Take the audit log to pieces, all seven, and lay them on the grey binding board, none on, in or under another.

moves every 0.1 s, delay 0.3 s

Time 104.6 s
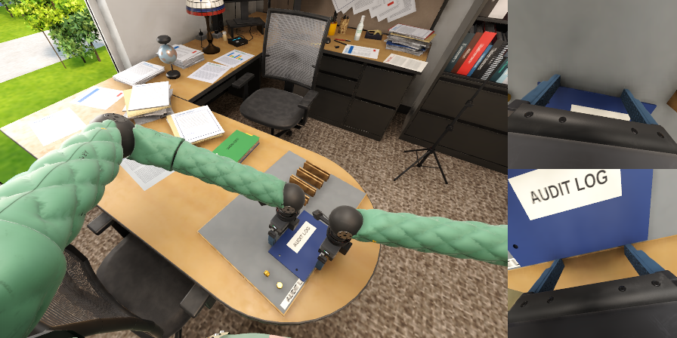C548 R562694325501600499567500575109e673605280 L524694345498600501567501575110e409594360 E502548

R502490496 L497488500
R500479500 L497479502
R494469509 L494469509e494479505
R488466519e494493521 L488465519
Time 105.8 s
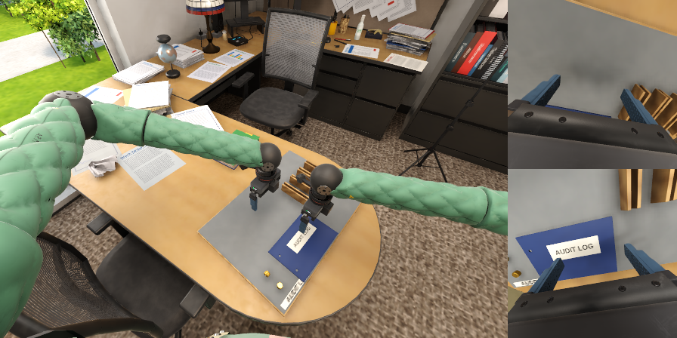C548 R546678355500600500565501576110e660605304 L506678376500600499564501577110e390577357 E502548

R470498555501498500500 L467498552500497500500e492497497
R470498556501498500500 L467499553501498500500e497498499
R471498556501498500500 L467498554501498500500e502501501
R471498555501498500500 L467498553501497500500e502504500
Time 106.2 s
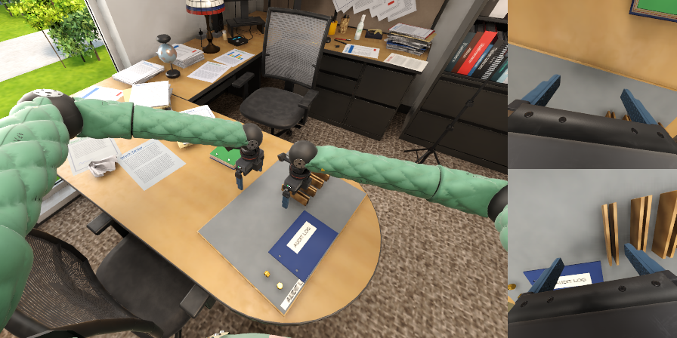C548 R534678379500600500562500579110e644608319 L493678399500600499562501579110e384575355 E502548

R470498556501497500500 L467497554501497500500e508505503
R471498555501497500500 L468498551501498500500e511506504
R470498556501498500500 L468498553501498500500e514507505
R472499555501498500500 L469499551501498500500e519510507
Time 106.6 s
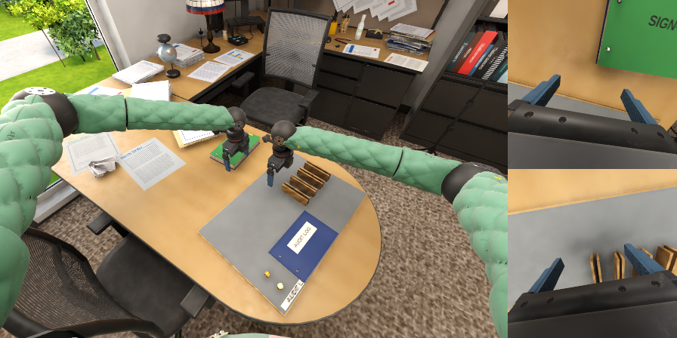C548 R523678400500600500559501580110e631608330 L480678419500600499559500581110e382574354 E502548

R472498555501498500500 L469498552501498500500e524513508
R473498553501498500500 L471498550501498500500e529513509
R475501547 L474502544501498501500e534515511
R480506537 L479505535e535518510
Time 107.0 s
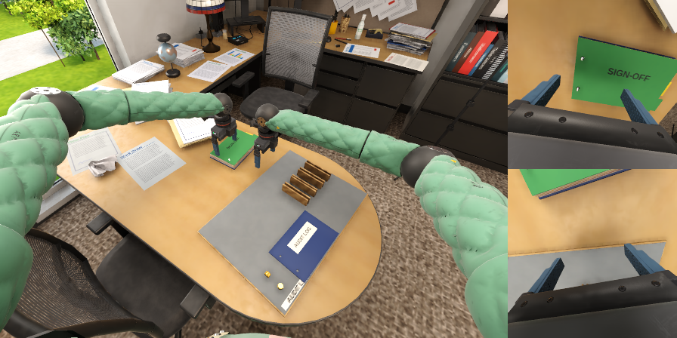C548 R511678424500600499556501583110e610607342 L467678442500600500557500582110e385574355 E502548

R488509524502499500500 L488509522e532519508
R495509511 L495510510
R501507502 L500506501
hold
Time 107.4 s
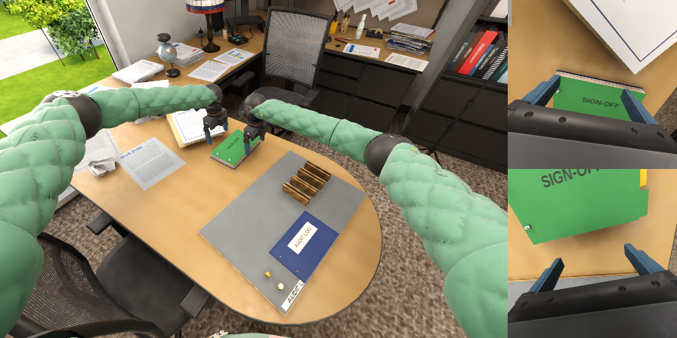C548 R500680443500600499555501583110e588604350 L456680460500600500555500584110e394578357 E502548

L501498498500500500500
L501499499
R500499499
R500500499 L501500499
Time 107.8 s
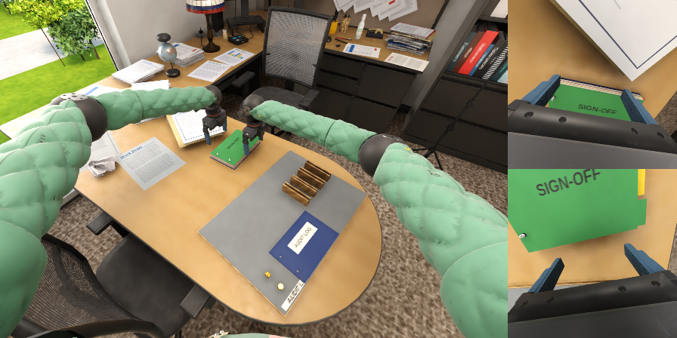C548 R500682445500600500555500584110e584604351 L455682462500600500555500584110e396580357 E502548

R499506500 L503506497
R497512501 L504512496
R497515501 L505515496
R497514501 L505513497
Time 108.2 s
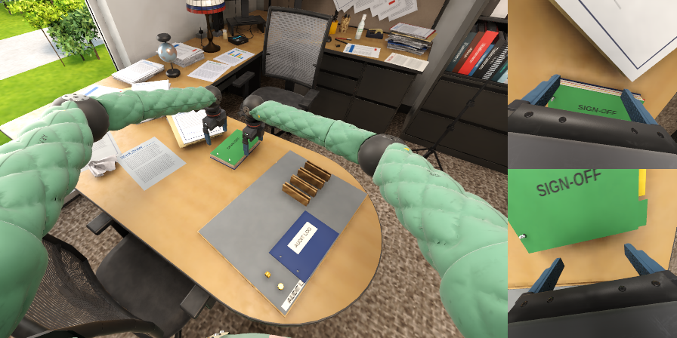C548 R499684445500600501555500584110e583605351 L456684462500600500555500584110e397581357 E502548

R496508502 L506508496
R495501502500500500500 L506501495
R496498502 L505497495
R496497502 L505497495
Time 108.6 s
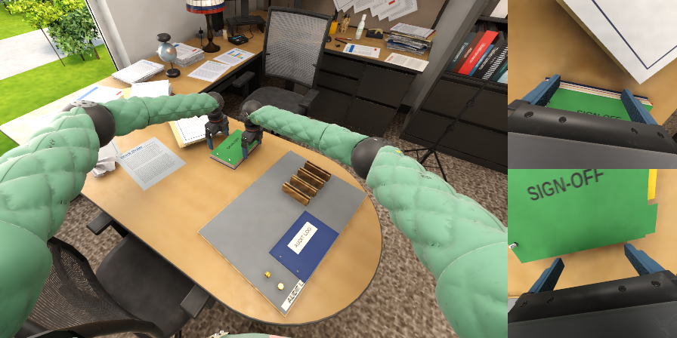C548 R498690446500600500555500584110e580607350 L457690461500600500555500584110e399584357 E502548

R496494502 L506494495
R496489501 L507489495
R496485501 L507486495e512499504
R496483501 L507485495
